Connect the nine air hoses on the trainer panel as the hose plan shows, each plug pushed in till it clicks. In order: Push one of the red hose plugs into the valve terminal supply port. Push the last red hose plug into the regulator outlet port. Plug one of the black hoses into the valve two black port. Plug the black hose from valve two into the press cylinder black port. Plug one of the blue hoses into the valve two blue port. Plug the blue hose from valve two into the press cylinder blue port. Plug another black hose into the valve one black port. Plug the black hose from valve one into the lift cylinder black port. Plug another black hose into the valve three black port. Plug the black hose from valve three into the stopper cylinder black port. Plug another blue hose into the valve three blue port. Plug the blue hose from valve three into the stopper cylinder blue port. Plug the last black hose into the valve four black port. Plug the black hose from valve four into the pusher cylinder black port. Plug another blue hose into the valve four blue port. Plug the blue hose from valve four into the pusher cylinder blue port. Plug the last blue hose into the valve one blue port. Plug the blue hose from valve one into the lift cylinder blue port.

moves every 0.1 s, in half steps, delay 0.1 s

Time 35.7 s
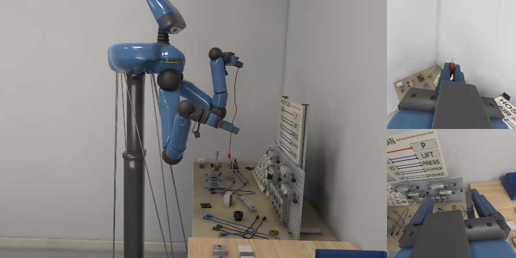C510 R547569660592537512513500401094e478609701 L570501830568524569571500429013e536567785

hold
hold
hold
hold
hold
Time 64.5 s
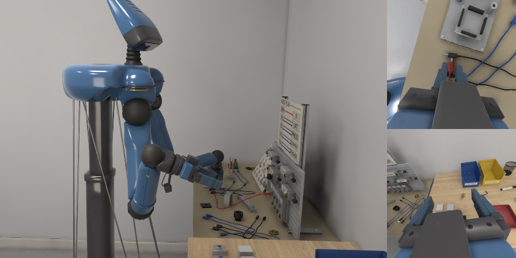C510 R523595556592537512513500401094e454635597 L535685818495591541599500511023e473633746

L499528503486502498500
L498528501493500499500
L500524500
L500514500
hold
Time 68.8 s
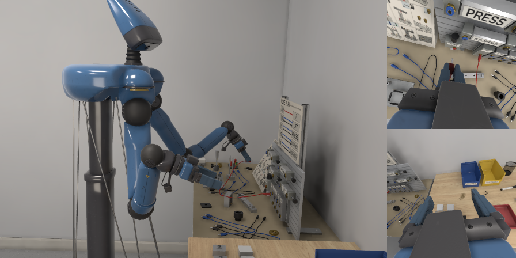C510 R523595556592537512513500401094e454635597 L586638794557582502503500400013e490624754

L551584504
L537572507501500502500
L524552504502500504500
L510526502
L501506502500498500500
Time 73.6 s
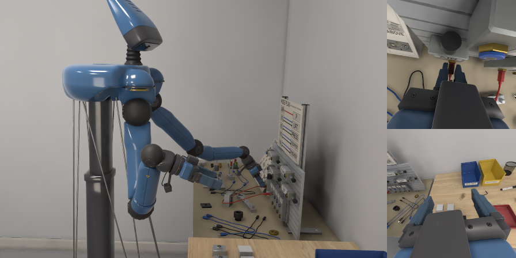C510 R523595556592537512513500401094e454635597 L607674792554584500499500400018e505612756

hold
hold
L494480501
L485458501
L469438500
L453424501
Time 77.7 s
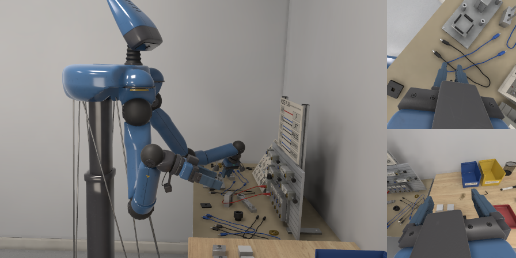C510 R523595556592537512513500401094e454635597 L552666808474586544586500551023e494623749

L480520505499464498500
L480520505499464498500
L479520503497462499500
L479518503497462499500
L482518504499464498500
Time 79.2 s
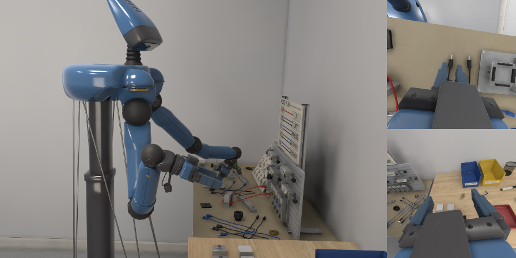C510 R523595556592537512513500401094e454635597 L538681811452588502505501600023e502610765

hold
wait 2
L501500497 B500501500
L500500491 B500504500
L502500486 B499507500
L502500481 B498510500
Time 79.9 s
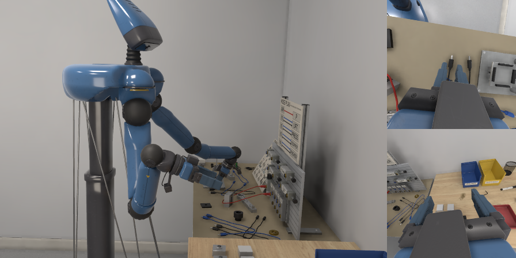C510 R523595557592537512513500401094e454635599 L538681810453588502505501600023e501611766

L501500479 B498512500
L501500479 B499512500
L501500484 B499509500
L501500488 B499506500
L502498490
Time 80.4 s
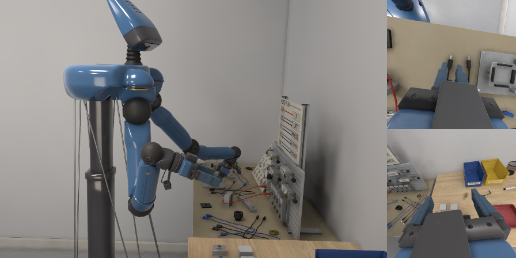C510 R522595564592537512513499401094e453635604 L538681812453588502505501600023e499614768

hold
hold
hold
hold
hold
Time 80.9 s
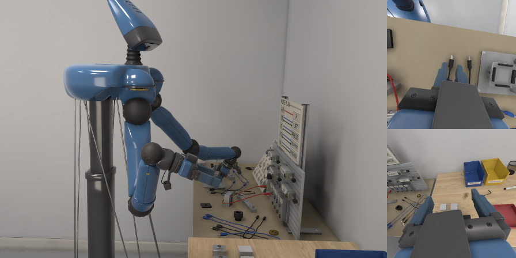C510 R522595563592537512513500401094e453635604 L538681811453588502505501600023e499614768

L491518500
L486534498
L488540497
L493536499
L496532502502498499500
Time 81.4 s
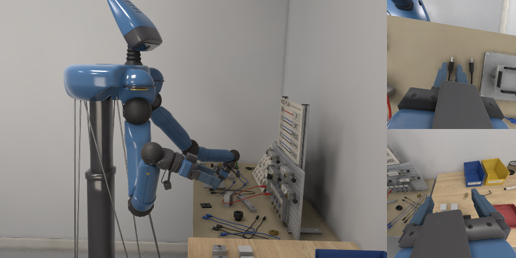C510 R522595563592537512513500401094e453635604 L536688810453588502505501600023e499614768

L499526503
L500514500500500500500
hold
hold
L500498500500500500476
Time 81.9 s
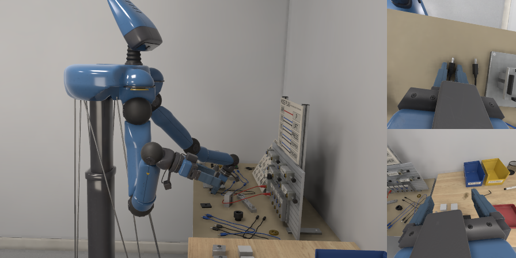C510 R522595563592537512513500401094e453635604 L535693811453588502504500600023e500613769

hold
hold
hold
hold
hold
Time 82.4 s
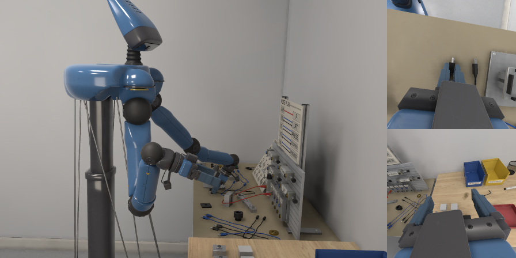C510 R522595563592537512513500401094e453635604 L536693811453588502504500600013e500613769

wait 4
L499500498
hold
hold
hold
L504480500500508504500
L510458502502516508500
L513440505502522513500
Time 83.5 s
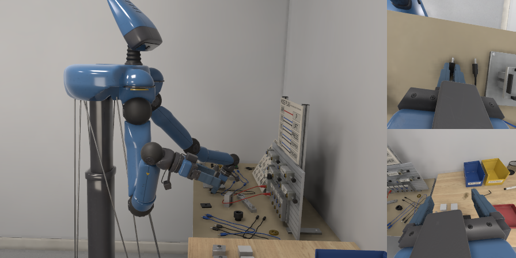C510 R522595563592537512513500401094e453635604 L536691811452587503507500600013e500613768

L512434503503528516500
L507442505503532516500
L498458505504532518500
L494470505506532517500
L492474506507532514500
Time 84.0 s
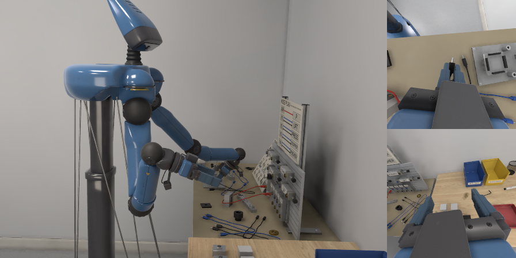C510 R522595563592537512513500401094e453635604 L538676812443580520533500594013e502614764

L490476507507532514500
L492476506510532515500
L492472506510532515500
L493466508512532514500
L495452509511532513500
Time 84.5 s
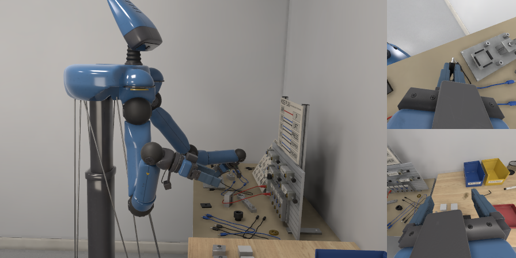C510 R522595563592537512513500401094e453635604 L536668814443568546563500578013e495622755

L501436511510532511500
L510422515511534508500
L516414519507536505500
L519412520504536503500
L522410523505536502500
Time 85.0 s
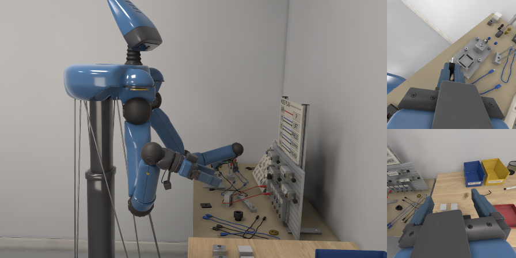C510 R522595563592537512513500401094e453635604 L537651817455560566583500556013e490626751

L522410523505534502500
L523408520504534503500
L523408520505536502500
L523410520504536500500
L523410520504536500500
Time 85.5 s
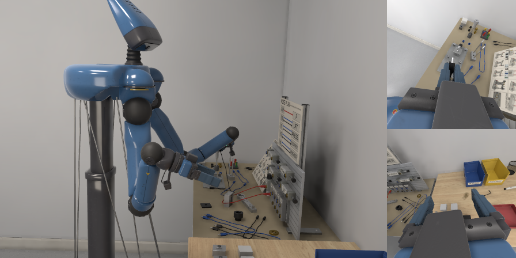C510 R522595563592537512513500401094e453635604 L544623823482557580598500522013e489627751

L524408517504536500500
L524410517504536500500
L522410518504536500500
L524408517504536500500
L523410515504536500500
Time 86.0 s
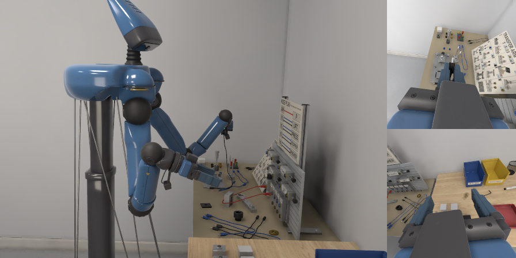C510 R522595563592537512513500401094e453635604 L550600828508554584600500490013e492624755

L523410515504536498500
L523410515504536498500
L522408514504536498500
L519410511504536498500
L514410506503536496500
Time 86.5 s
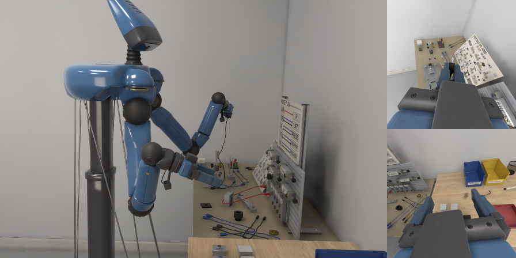C510 R522595563592537512513500401094e453635604 L557575832537551578590501457013e500614766

L509412505503536496500
L506418504503536496500
L505428502503536496500
L507442501505536496500
L506456499505536496500
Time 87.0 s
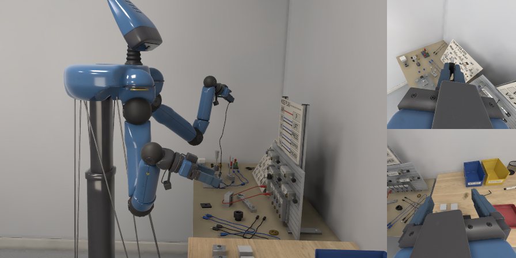C510 R522595563592537512513500401094e453635604 L560550833565547560568500427013e504599784

L504466498502536495500
L501472497502536495500
L496474495502536495500
L492476493502536495500
L492474488500536496500
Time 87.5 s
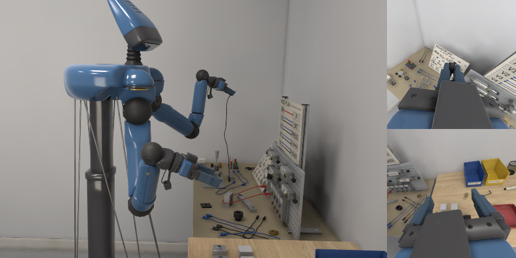C510 R522595563592537512513500401094e453635604 L560542832583542536539500408013e496594796

L492474488500538496500
L495476489500536496500
L495476489502534495500
L493480490500528496500
L492486493498520496500
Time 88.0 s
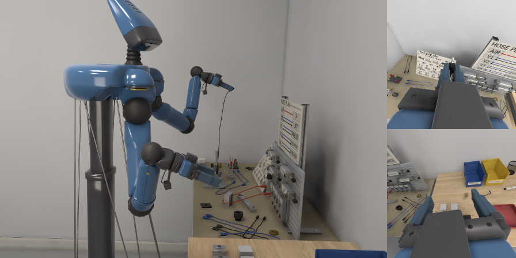C510 R522595563592537512513500401094e453635604 L558536829592539509509500400013e491589803

L493492495499510498500
L492496497
hold
L497500499
hold
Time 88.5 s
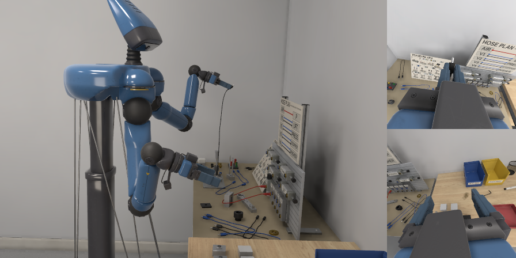C510 R522595563592537512513500401094e453635604 L556534828593537500500500400013e488587805

hold
hold
hold
L499500498
hold
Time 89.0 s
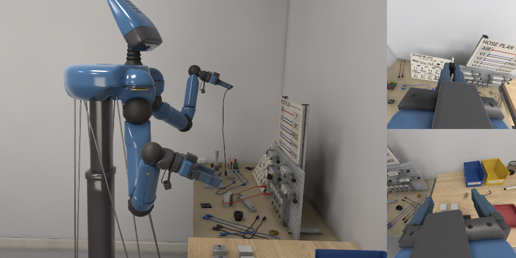C510 R522595563592537512513500401094e453635604 L556534828593537500500500400013e488587805

hold
hold
hold
hold
hold
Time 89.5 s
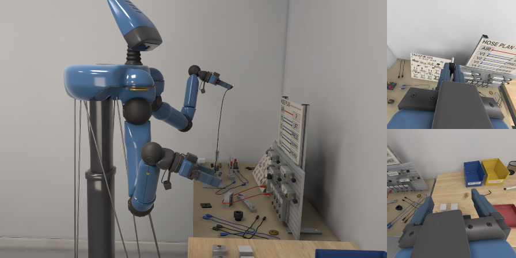C510 R522595563592537512513500401094e453635604 L556534828593537500500500400013e488587805

hold
hold
hold
hold
hold
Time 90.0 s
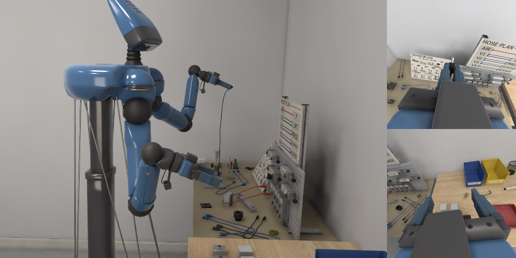C510 R522595563592537512513500401094e453635604 L556534828593537500500500400013e488587805

hold
hold
hold
hold
L501498502 B500499500
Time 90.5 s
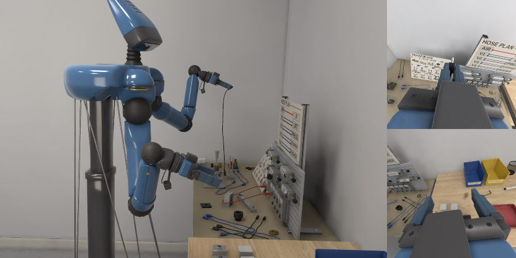C510 R522595563592537512513500401094e453635604 L556534828593537500500500400013e488587805

L503498505 B499498500
L504498509 B498495500
L504498513 B496493500
L505498515 B495491500
L508496516 B495489500
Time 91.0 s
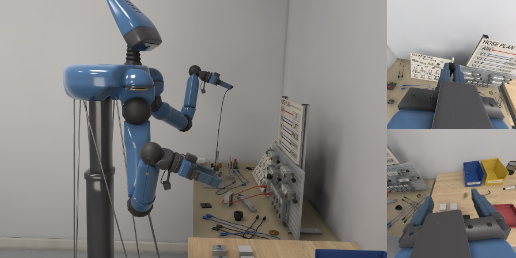C510 R521595561592537512513499401094e451635601 L557534829593538500500500400013e487586803

L511496522 B495488500
L514500524 B494487500
L513502527 B493487500
L511500526 B493487500
L510498524 B494488500
